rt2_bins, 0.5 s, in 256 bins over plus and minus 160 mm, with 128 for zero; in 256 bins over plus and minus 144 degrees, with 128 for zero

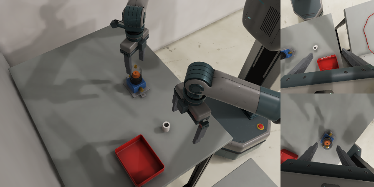R 712 -79 162, -1 0 -100, -87 -50 1, 82. L 687 279 212, 0 0 -100, 0 100 0, 128. Camera 1019 608 1041, -24 -51 -82, -90 44 0

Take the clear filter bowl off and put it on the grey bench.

0 129 128 86 128 128 128 91 128 128 128 128 128 128 0
